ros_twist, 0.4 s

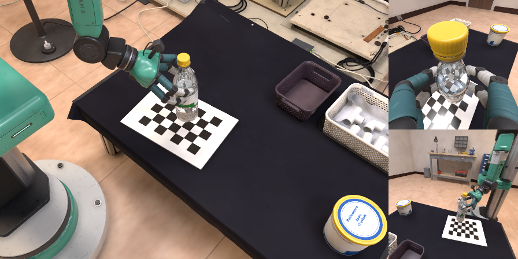R 262 475 198, 63 54 -56, 64 -77 -1, 48, tips 18 -33 146, 18 30 146, -18 33 146, -18 -35 146. Camera 691 17 868, -39 44 -81, 75 66 0

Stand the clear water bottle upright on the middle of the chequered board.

twist: {linear: {x: -0.068, y: 0.013, z: -0.124}, angular: {x: 0.00, y: 0.00, z: 0.01}}
gripper: {position: 0.033}
thumb: {thumb_x: 0.000, thumb_y: 0.000, thumb_z: 0.000}
index: {index_x: 0.000, index_y: 0.000, index_z: 0.000}
middle: {middle_x: 0.000, middle_y: 0.000, middle_z: 0.000}
ring: {ring_x: 0.000, ring_y: 0.000, ring_z: 0.000}
